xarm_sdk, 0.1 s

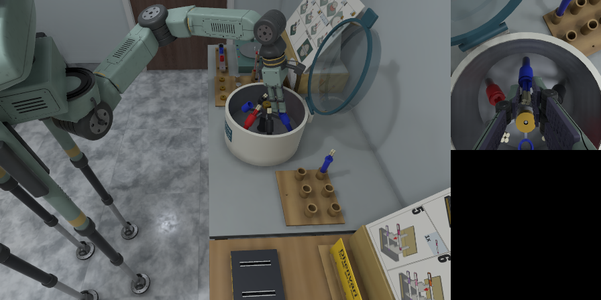R 792 -87 177, 19 -20 -96, -73 -68 0, 18. Base. Camera 373 -624 732, 25 59 -77, 92 -38 1
arm.set_servo_cartesian([792.1, -87.0, 176.7, -179.8, -16.1, -47.2])
arm.set_gripper_position(125)
base.move(0.0, 0.0, 0.0)

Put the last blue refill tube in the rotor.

arm.set_servo_cartesian([786.7, -81.5, 193.7, -179.7, -16.1, -47.2])
